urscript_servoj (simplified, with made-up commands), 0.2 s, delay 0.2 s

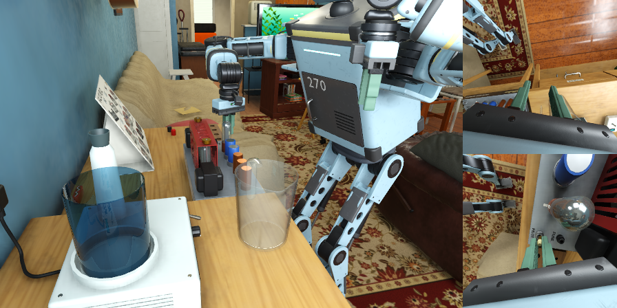R joints 107 43 -98 122 -99 83 -20, 396 -164 107, 0 0 -100, 98 17 0, 9. L joints 130 78 -78 127 -68 111 -161, 331 361 333, 0 0 -100, 57 82 0, 38. Torso joints 448. Base. Camera 869 819 496, -41 -82 -40, -90 44 1
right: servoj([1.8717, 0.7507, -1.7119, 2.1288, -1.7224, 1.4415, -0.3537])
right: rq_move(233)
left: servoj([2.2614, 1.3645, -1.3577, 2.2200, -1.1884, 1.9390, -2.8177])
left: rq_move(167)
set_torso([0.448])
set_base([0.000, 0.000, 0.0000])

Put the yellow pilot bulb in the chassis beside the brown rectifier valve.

right: servoj([1.8549, 0.7614, -1.7192, 2.1365, -1.7460, 1.4245, -0.3530])
right: rq_move(240)
